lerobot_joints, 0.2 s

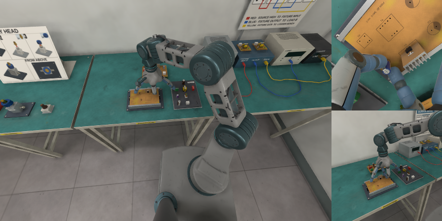R joints 29 -80 34 79 1 69 41, 482 266 55, -2 -4 -100, 99 17 -3, 9, tips 0 -13 157, 111 0 148, 0 16 157, -111 0 148. Torso joints 487. Camera 7 168 643, 50 4 -86, 7 -100 0
{"j1.pos": 28.7, "j2.pos": -80.5, "j3.pos": 34.0, "j4.pos": 79.2, "j5.pos": 1.4, "j6.pos": 69.3, "j7.pos": 40.9, "grip.pos": 6, "thumb_x.pos": 0.0, "thumb_y.pos": -12.7, "thumb_z.pos": 157.1, "index_x.pos": 111.0, "index_y.pos": 0.0, "index_z.pos": 147.9, "middle_x.pos": 0.0, "middle_y.pos": 15.5, "middle_z.pos": 157.4, "ring_x.pos": -111.1, "ring_y.pos": 0.0, "ring_z.pos": 148.1, "t1.pos": 486.9}

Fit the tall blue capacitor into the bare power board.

{"j1.pos": 28.7, "j2.pos": -80.5, "j3.pos": 34.1, "j4.pos": 79.3, "j5.pos": 1.4, "j6.pos": 69.1, "j7.pos": 40.9, "grip.pos": 0, "thumb_x.pos": 0.0, "thumb_y.pos": -9.5, "thumb_z.pos": 155.6, "index_x.pos": 110.7, "index_y.pos": 0.0, "index_z.pos": 148.2, "middle_x.pos": 0.0, "middle_y.pos": 11.3, "middle_z.pos": 155.3, "ring_x.pos": -110.8, "ring_y.pos": 0.0, "ring_z.pos": 148.4, "t1.pos": 486.9}
